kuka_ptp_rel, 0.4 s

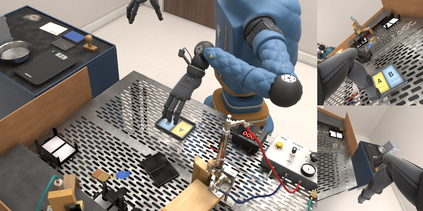R joints 130 7 -87 95 -97 92 -93, 503 52 292, 0 0 -100, 100 0 0, 96, tips 17 -13 122, 29 106 123, 6 107 125, -18 107 121. L joints -49 98 60 144 56 -96 105, 423 384 109, 3 -1 -100, -70 -71 -2, 96, tips 17 21 118, 30 -114 119, 6 -115 120, -19 -115 117. Torso joints 250. Camera 610 1221 905, -10 -73 -68, -99 13 1

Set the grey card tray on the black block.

L: PTP_REL {A1 -0.08, A2 0.31, A3 -1.07, A4 -0.09, A5 -0.77, A6 0.55, A7 0.61}
